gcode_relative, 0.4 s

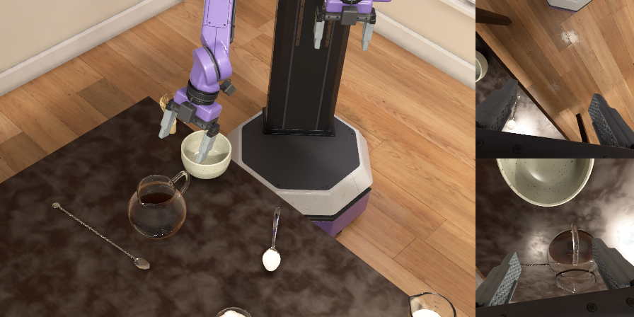R 648 -360 154, 22 -28 -94, 58 81 -10, 94. L 489 -21 328, 0 0 -100, 0 100 0, 94. Camera 1863 -295 1398, -69 3 -73, 0 100 5

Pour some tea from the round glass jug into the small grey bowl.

T1 G91 G1 X9.5 Y11.2 Z-10.3 A1.6 B-2.3 C-1.4 S94.0
T2 G91 G1 X0.0 Y0.1 Z0.0
